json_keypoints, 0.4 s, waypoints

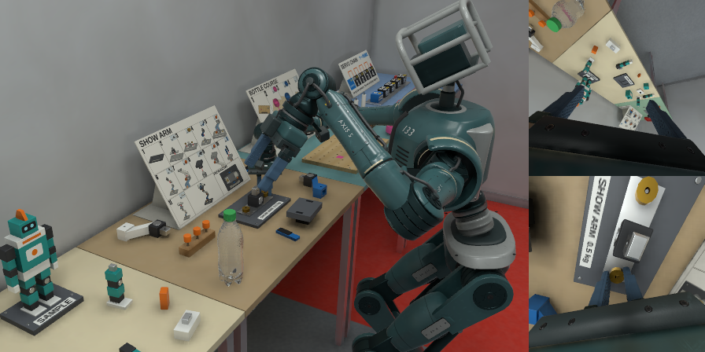R 544 -199 38, 1 1 -100, 98 19 1, 23. L 441 443 405, 52 24 -82, -42 91 0, 110. Base. Camera 245 1434 861, 16 -89 -42, -98 -18 0
{"right": {"points": [542.5, -200.4, 158.2, 522.4, -202.9, 37.9, 565.0, -194.7, 38.5]}, "left": {"points": [378.5, 413.9, 503.5, 413.9, 501.6, 405.1, 467.9, 383.4, 405.0]}, "base": [0.0, 0.0, 0.000]}

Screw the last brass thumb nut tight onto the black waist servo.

{"right": {"points": [542.4, -200.8, 169.2, 533.9, -200.8, 49.1, 553.5, -197.0, 49.3]}, "left": {"points": [378.7, 413.9, 503.5, 414.0, 501.6, 405.0, 468.0, 383.3, 404.9]}, "base": [-0.1, 0.0, 0.000]}
